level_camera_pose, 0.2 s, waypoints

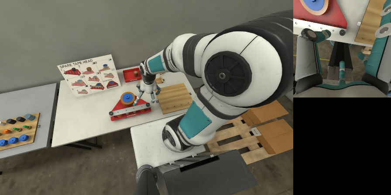R 11 638 378, -1 100 0, 88 0 -48, 99, tips 0 -58 146, 113 -37 129, 34 47 146, -34 47 147, -112 -37 129. Base. Head -15 61. Camera 1776, 0 87 49, 100 0 0
R503659345499600500588500452099t500500500i500500500m500500500r500500500l500500500 B500500500 E500500

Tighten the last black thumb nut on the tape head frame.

done
